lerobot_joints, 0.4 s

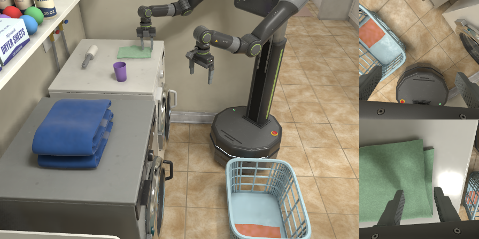R joints 18 41 80 47 -94 -51, 512 -464 888, 9 12 -99, -75 66 1, 44. L joints 46 -8 72 -2 -116 15, 603 81 972, 0 0 -100, 0 -100 0, 110. Torso joints 804. Camera 1517 951 1751, -51 -57 -64, -74 67 0
{"right_j1.pos": 17.9, "right_j2.pos": 41.5, "right_j3.pos": 79.5, "right_j4.pos": 47.4, "right_j5.pos": -94.3, "right_j6.pos": -50.6, "right_grip.pos": 40, "left_j1.pos": 46.0, "left_j2.pos": -8.4, "left_j3.pos": 72.0, "left_j4.pos": -2.1, "left_j5.pos": -116.0, "left_j6.pos": 15.3, "left_grip.pos": 100, "t1.pos": 804.4}

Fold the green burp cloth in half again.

{"right_j1.pos": 17.5, "right_j2.pos": 39.5, "right_j3.pos": 76.7, "right_j4.pos": 45.4, "right_j5.pos": -91.6, "right_j6.pos": -52.8, "right_grip.pos": 40, "left_j1.pos": 46.1, "left_j2.pos": -8.4, "left_j3.pos": 71.8, "left_j4.pos": -2.1, "left_j5.pos": -115.9, "left_j6.pos": 15.3, "left_grip.pos": 100, "t1.pos": 804.4}
